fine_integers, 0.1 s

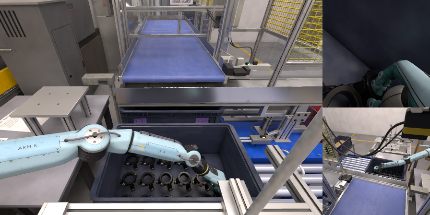R 443 -890 52, -21 -9 -97, -7 -99 10, 6, tips 15 35 124, 23 55 125, 6 57 125, -10 43 56, -22 42 51. Camera 59 -644 804, 81 0 -59, 0 -100 -1
44331,-88957,5199,30253,-1285,-3239,605,1461,3474,12407,2324,5485,12515,623,5673,12465,-987,4300,5618,-2193,4210,5069

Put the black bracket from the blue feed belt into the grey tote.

44319,-88962,5217,30230,-1257,-3230,1081,1460,3159,12419,2354,5775,12536,616,5971,12484,-1004,4282,5609,-2144,4169,5098
